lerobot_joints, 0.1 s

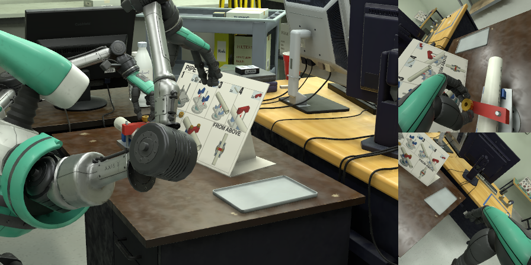R joints 169 66 -76 105 -76 115 -138, 430 -286 385, 0 0 -100, 100 0 0, 96, tips 15 -12 123, 21 106 124, 4 106 125, -13 107 122, -28 104 102. L joints 133 47 -91 63 121 -78 -46, 701 250 149, 0 0 -100, -45 89 0, 22, tips 15 -28 124, 23 -65 125, 7 -65 125, -10 -40 66, -21 -39 60. Torso joints 31. Base. Camera -452 -1378 700, 62 73 -29, 77 -64 0
{"right_j1.pos": 169.5, "right_j2.pos": 66.4, "right_j3.pos": -76.0, "right_j4.pos": 104.7, "right_j5.pos": -76.1, "right_j6.pos": 114.9, "right_j7.pos": -137.8, "right_grip.pos": 100, "right_thumb_x.pos": 14.9, "right_thumb_y.pos": -11.9, "right_thumb_z.pos": 123.1, "right_index_x.pos": 21.1, "right_index_y.pos": 105.6, "right_index_z.pos": 124.2, "right_middle_x.pos": 3.9, "right_middle_y.pos": 106.2, "right_middle_z.pos": 125.3, "right_ring_x.pos": -12.6, "right_ring_y.pos": 106.7, "right_ring_z.pos": 121.6, "right_little_x.pos": -28.2, "right_little_y.pos": 104.3, "right_little_z.pos": 102.2, "left_j1.pos": 132.9, "left_j2.pos": 46.6, "left_j3.pos": -90.8, "left_j4.pos": 62.9, "left_j5.pos": 121.1, "left_j6.pos": -77.9, "left_j7.pos": -46.2, "left_grip.pos": 23, "left_thumb_x.pos": 14.8, "left_thumb_y.pos": -27.9, "left_thumb_z.pos": 124.4, "left_index_x.pos": 23.4, "left_index_y.pos": -64.6, "left_index_z.pos": 125.1, "left_middle_x.pos": 6.6, "left_middle_y.pos": -64.6, "left_middle_z.pos": 125.4, "left_ring_x.pos": -9.7, "left_ring_y.pos": -40.2, "left_ring_z.pos": 65.9, "left_little_x.pos": -21.4, "left_little_y.pos": -39.3, "left_little_z.pos": 59.5, "t1.pos": 30.6, "forward.pos": 0.0, "left.pos": 0.0, "turn_left.pos": 0.0}

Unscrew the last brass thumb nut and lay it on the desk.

{"right_j1.pos": 169.5, "right_j2.pos": 66.4, "right_j3.pos": -75.9, "right_j4.pos": 104.8, "right_j5.pos": -76.0, "right_j6.pos": 115.0, "right_j7.pos": -137.7, "right_grip.pos": 100, "right_thumb_x.pos": 14.9, "right_thumb_y.pos": -11.9, "right_thumb_z.pos": 123.1, "right_index_x.pos": 21.1, "right_index_y.pos": 105.6, "right_index_z.pos": 124.3, "right_middle_x.pos": 3.9, "right_middle_y.pos": 106.2, "right_middle_z.pos": 125.3, "right_ring_x.pos": -12.6, "right_ring_y.pos": 106.7, "right_ring_z.pos": 121.6, "right_little_x.pos": -28.2, "right_little_y.pos": 104.3, "right_little_z.pos": 102.2, "left_j1.pos": 139.5, "left_j2.pos": 53.2, "left_j3.pos": -98.6, "left_j4.pos": 78.8, "left_j5.pos": 108.7, "left_j6.pos": -65.2, "left_j7.pos": -12.7, "left_grip.pos": 16, "left_thumb_x.pos": 15.8, "left_thumb_y.pos": -34.9, "left_thumb_z.pos": 122.4, "left_index_x.pos": 23.5, "left_index_y.pos": -62.6, "left_index_z.pos": 124.1, "left_middle_x.pos": 6.6, "left_middle_y.pos": -61.6, "left_middle_z.pos": 123.4, "left_ring_x.pos": -9.7, "left_ring_y.pos": -40.4, "left_ring_z.pos": 65.6, "left_little_x.pos": -21.4, "left_little_y.pos": -39.4, "left_little_z.pos": 59.1, "t1.pos": 30.6, "forward.pos": 0.0, "left.pos": 0.1, "turn_left.pos": 0.0}
